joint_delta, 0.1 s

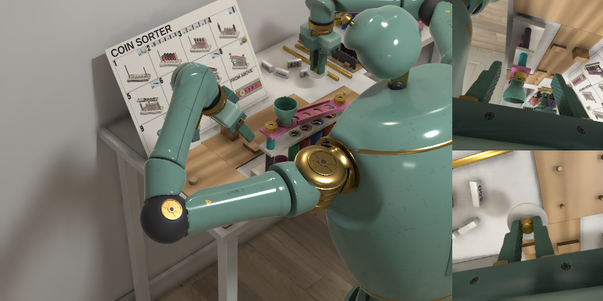R joints 110 44 -89 96 -125 114 104, 562 -227 83, 0 0 -100, -100 0 0, 16. L joints 122 80 -77 131 160 -97 -2, 374 225 219, 2 -55 -83, 100 3 0, 70. Torso joints 186. Base. Camera -605 1068 1241, 59 -49 -64, -64 -77 0

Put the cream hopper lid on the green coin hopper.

R531487511529510538524493 B500500500
